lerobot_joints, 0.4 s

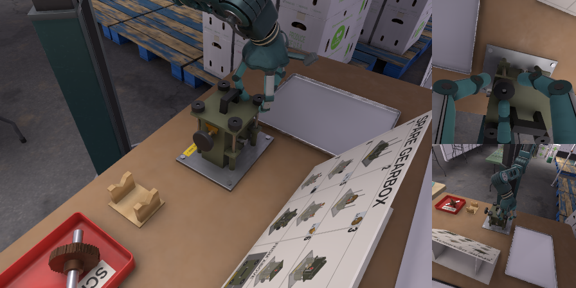R joints 64 24 73 40 -96 94, 332 -359 161, 0 0 -100, -89 -45 0, 47, tips 0 -31 152, 28 16 153, -28 16 153. Torso joints 817. Base. Camera 120 -893 571, 14 69 -70, 98 -19 1
{"j1.pos": 64.1, "j2.pos": 24.1, "j3.pos": 73.2, "j4.pos": 40.1, "j5.pos": -96.4, "j6.pos": 93.9, "grip.pos": 32, "thumb_x.pos": 0.0, "thumb_y.pos": -31.4, "thumb_z.pos": 152.3, "index_x.pos": 27.6, "index_y.pos": 15.9, "index_z.pos": 152.5, "middle_x.pos": -27.8, "middle_y.pos": 16.0, "middle_z.pos": 152.5, "t1.pos": 816.6, "forward.pos": 0.0, "left.pos": 0.0, "turn_left.pos": 0.0}

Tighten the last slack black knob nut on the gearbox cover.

{"j1.pos": 64.1, "j2.pos": 24.1, "j3.pos": 73.0, "j4.pos": 40.1, "j5.pos": -96.2, "j6.pos": 93.7, "grip.pos": 16, "thumb_x.pos": 0.0, "thumb_y.pos": -21.2, "thumb_z.pos": 152.3, "index_x.pos": 18.4, "index_y.pos": 10.8, "index_z.pos": 152.5, "middle_x.pos": -18.6, "middle_y.pos": 11.0, "middle_z.pos": 152.5, "t1.pos": 816.5, "forward.pos": 0.0, "left.pos": 0.0, "turn_left.pos": 0.0}
